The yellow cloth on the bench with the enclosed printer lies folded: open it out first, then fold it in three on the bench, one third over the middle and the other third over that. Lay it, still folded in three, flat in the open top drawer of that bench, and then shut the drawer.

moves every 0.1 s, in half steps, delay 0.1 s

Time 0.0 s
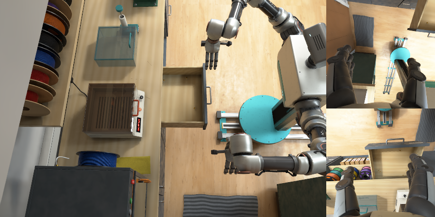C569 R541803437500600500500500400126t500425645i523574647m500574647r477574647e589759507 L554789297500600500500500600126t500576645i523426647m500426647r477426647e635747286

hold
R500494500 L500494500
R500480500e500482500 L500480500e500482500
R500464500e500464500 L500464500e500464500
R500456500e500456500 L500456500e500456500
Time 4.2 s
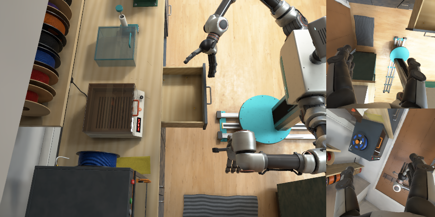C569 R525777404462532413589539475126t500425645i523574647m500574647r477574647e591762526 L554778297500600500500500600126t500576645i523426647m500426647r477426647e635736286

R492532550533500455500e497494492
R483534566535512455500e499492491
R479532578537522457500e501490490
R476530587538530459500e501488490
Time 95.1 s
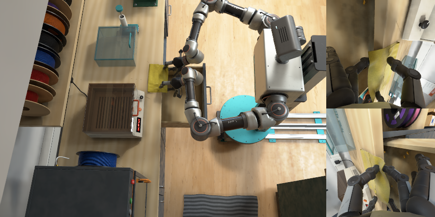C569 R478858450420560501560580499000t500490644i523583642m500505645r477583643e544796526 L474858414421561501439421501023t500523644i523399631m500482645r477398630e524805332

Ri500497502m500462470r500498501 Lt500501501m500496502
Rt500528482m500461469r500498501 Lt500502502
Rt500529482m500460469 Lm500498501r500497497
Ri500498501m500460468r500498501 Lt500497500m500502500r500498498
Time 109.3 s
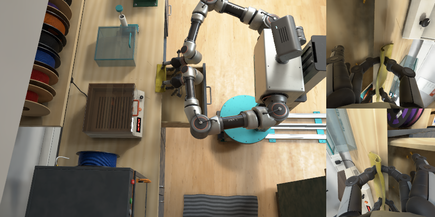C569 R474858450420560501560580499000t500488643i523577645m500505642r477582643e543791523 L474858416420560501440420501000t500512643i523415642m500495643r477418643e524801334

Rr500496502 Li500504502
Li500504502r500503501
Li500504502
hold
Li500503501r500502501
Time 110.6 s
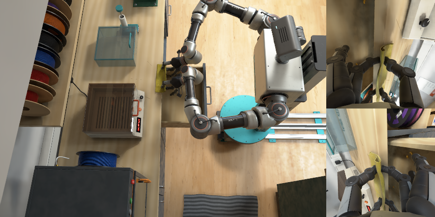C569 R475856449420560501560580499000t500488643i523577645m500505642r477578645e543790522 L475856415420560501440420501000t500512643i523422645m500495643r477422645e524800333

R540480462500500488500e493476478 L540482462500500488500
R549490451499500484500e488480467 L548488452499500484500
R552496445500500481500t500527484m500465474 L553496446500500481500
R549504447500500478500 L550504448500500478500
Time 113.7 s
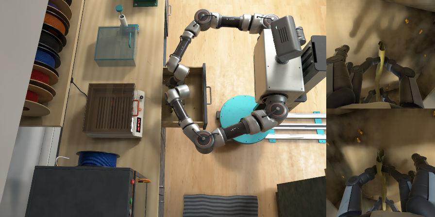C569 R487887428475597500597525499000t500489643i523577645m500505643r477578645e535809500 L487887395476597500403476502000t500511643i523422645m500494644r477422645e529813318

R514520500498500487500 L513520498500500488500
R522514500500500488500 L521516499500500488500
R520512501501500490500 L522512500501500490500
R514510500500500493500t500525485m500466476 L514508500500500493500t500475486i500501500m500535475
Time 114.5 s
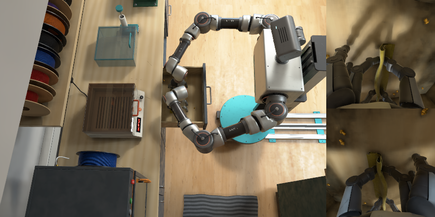C569 R492892428486599500599514498000t500488643i523579644m500505643r477579645e535812500 L492892395486599500401486502000t500511643i523422645m500494644r477422645e529816319

R503500501t500495502i500518489m500509503r500518489 Lt500505502i500481489m500492502r500482489
R503500501t500494502m500511503r500514490 L504500499t500506502m500490502
R503500501t500491502i500512491m500514503r500512491 Lt500510502i500487491m500486502r500488491
R504500499t500495501m500507502 L504502499t500504501i500491493m500494501
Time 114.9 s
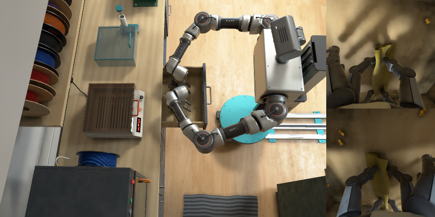C569 R493892428486599500599514498014t500484645i523596634m500515646r477597633e535812501 L493892395486599500401486502013t500516645i523403634m500485646r477404634e529816319

R509500499t500494500m500507500 L509502499t500507500m500493500r500494495
R514500500t500497500i500503497m500502500 L513500498t500503500m500498500
R517500501t500494500m500506500 L516498499t500507500m500494500
R521500499t500497500i500502499m500502500 L520498501t500503500m500498500
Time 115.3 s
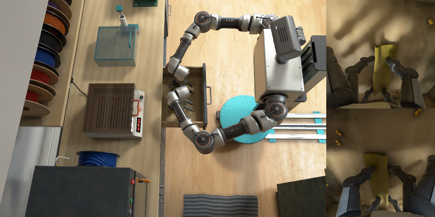C569 R496892428485599500599515498024t500478645i523601630m500520647r477603629e536812502 L496892394486599500401486502024t500522645i523398629m500480646r477398629e530816318

R525498498t500495500m500504500 L526498500t500505500m500496500
R529496500 L528496499t500503500
R521492503501500497500 L521492499501500497500
R509490503500500493500t500501500m500499500 L509490496501500494500t500499500m500501500
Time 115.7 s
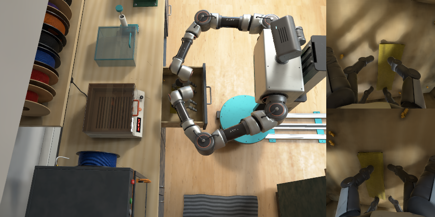C569 R501891428486599500599514498032t500474645i523603629m500524647r477603629e536811504 L501891394487599500401487502032t500526645i523398629m500476646r477398629e530816316

R490486507501500490500 L490486492501500490500t500495499i500501501m500507499r500501501
R473486510500500488500t500503500m500497500 L473484491500500488500t500497500i500500499m500502500r500499500
R466494510498500487500t500504499m500494499 L466494491498500487500t500495498i500501500m500507498r500501501
R468506509498500487500t500511497i500497503m500484495r500497502 L467508493498500487500t500488496i500504503m500516494r500505504
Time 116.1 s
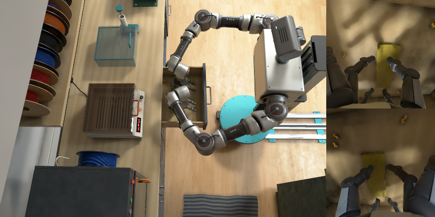C569 R497888430494600500600506498027t500476645i523603629m500521646r477603629e536812503 L497888392495600500400495502025t500523645i523399630m500480646r477397629e530815317

R473518506501500490500t500503499i500499500m500497499r500500499 L472518494501500490500t500498500i500499499m500502500r500501500
R479526504501500494500t500509497i500498502m500489496r500499501 L480526494501500494500t500494499i500501501m500508498r500500499
R489528502t500497502i500502498m500507503r500502498 L488528496t500505502i500497498m500491504r500496496
R494526502 L493526500
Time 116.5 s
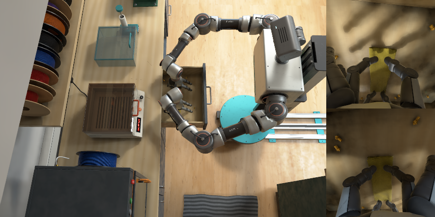C569 R492893431500600500600500498011t500483643i523602630m500512644r477602629e536815499 L492893391501600500400501502011t500517643i523399630m500488644r477404635e529818319

R496518501t500495502 L497516502
R498506501t500496501i500502498r500502498
R500494500t500495501m500505501r500502498 L502492499t500503501m500496501
R503478501t500493501m500507501 L504476499498500501500t500505501m500493501
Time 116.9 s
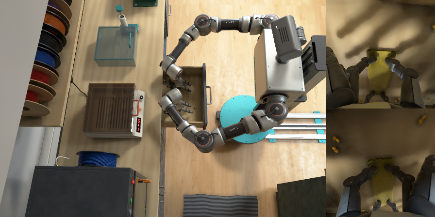C569 R492894431499600500600501498019t500481644i523601631m500518646r477599633e536816499 L492894391500600500400500502021t500520644i523397629m500482646r477404635e529819319

R513456498500500507500t500493501m500506501 L514454503498500508500
R524440496499500517500t500496500r500502498 L522438505501500516500m500497500
R532432494500500522500m500502500 L529432505501500521500t500503500m500498500e504454473
R533432493501500523500t500498500m500503500 L532432505501500523500t500503500m500498500
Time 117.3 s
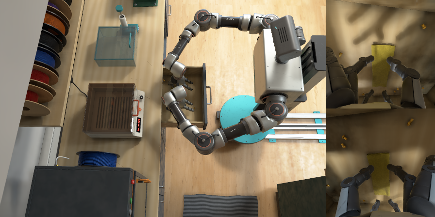C569 R496882430489599500599511498030t500475645i523601631m500523647r477597634e536808505 L496882392489599500401489502029t500524645i523397629m500477647r477404635e530812315

R533432493501500523500t500497500 L532434505499500524500t500504500m500497500
R530438495501500521500r500503497e503444512 L530438506500500522500
R518462495500500512500 L519462504499500513500t500502500
R506488498r500504497 L507488500
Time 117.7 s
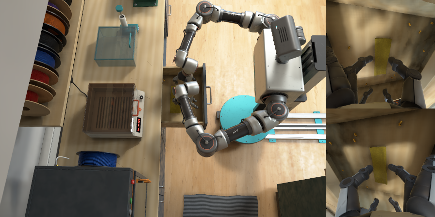C569 R502870429474596500596526498035t500473645i523601630m500525647r477595635e537797508 L502870393474597500404474502036t500528645i523397629m500474647r477404635e531804312

R497500499500500500500 L498500501
hold
Rr500504496 L500500500
Rr500504496
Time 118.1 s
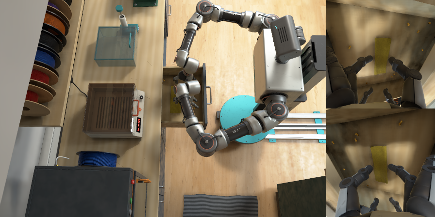C569 R502870429474596500596526498036t500472645i523601630m500526647r477599632e537797508 L502870393474597500403474502036t500528645i523397629m500474647r477404635e530804312

R502498499 L502500499
R502498499
L500500500
hold
hold
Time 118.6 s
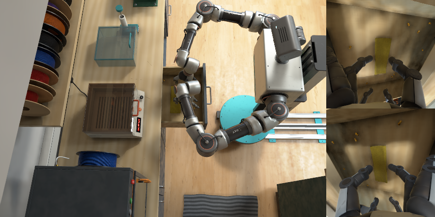C569 R502869429474596500596526498036t500472645i523601630m500526647r477599633e537797508 L502870393474597500403474502036t500528645i523397629m500474647r477404635e531804312

R502460513 L514464496494528494500t500498499m500504499r500494495
R505420526 L530432490489558490500t500491498i500503502m500515496r500496496
R508404531 L546428489486568490500t500495500i500501500m500504500r500494495
R507406533 L556442487486568490500t500490498i500501501m500514496r500498498
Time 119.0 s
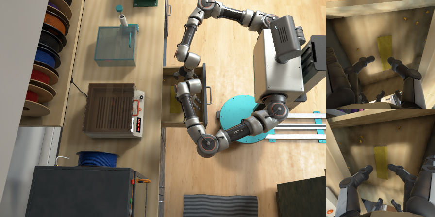C569 R503856433473596500596527498036t500472645i523601630m500526647r477599633e539790513 L508859392479598501408480535022t500523644i523399631m500483645r477400631e532798309

R503412538 L570462486486568490500t500501501i500498498m500496502r500497498
R503420548 L584482486487566492500t500501501
R504428562 L597496485490564492500
R506436572 L607504485490562492500e508494487
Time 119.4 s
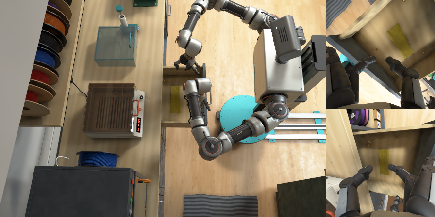C569 R504838444473596500596527499036t500472645i523601630m500526647r477599633e545782523 L525854388485599501436490576024t500522645i523401632m500480646r477398630e534795305

R503442579e542474561 L609510484490562492500i500498498e505496492
R504444583 L603516486492558491500i500498498r500498498e501504494
R504446583 L576534489493542493500
R502450577 L548554493495526496500
